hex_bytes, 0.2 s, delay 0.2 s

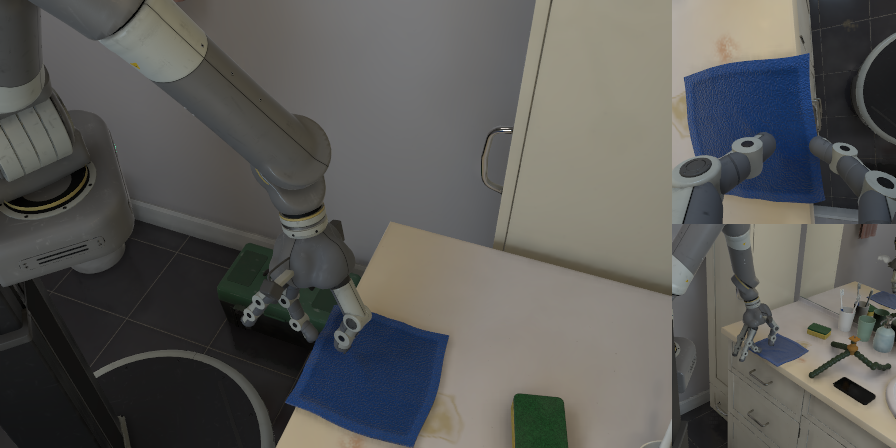R -47 810 563, 13 94 -30, -82 27 51, 34, tips 0 -20 176, 30 126 156, 0 36 178, -30 126 155. Camera 1775, -3 72 69, 100 5 0

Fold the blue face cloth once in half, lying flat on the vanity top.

810879860907817809C73800800800800800800800800800800800800
